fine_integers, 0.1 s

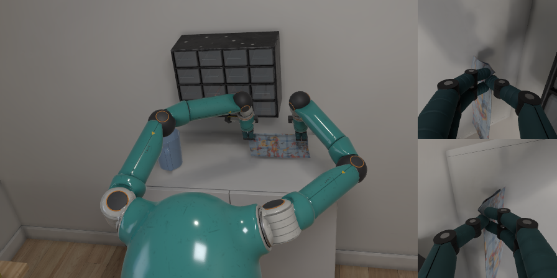R 677 -265 939, 46 0 -89, -89 -1 -46, 0, tips 0 -6 145, 12 4 146, -12 3 146. L 675 -66 940, 46 0 -89, 89 -1 46, 0, tips 0 6 146, 12 -4 147, -12 -4 147. Camera -838 -363 1921, 81 25 -54, 22 -97 -12
67742,-26482,93940,-19612,19405,-4795,0,0,-613,14519,1152,389,14625,-1151,320,14649,67540,-6630,93997,19594,19500,4812,0,0,648,14554,1151,-364,14656,-1151,-396,14690

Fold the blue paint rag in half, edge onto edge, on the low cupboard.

67667,-26582,93827,-19612,19429,-4788,0,0,2093,12780,1151,-1596,13548,-1151,-1856,13391,67516,-6623,93949,19536,19451,4860,0,0,-2211,12688,1152,1774,13420,-1152,1952,13378
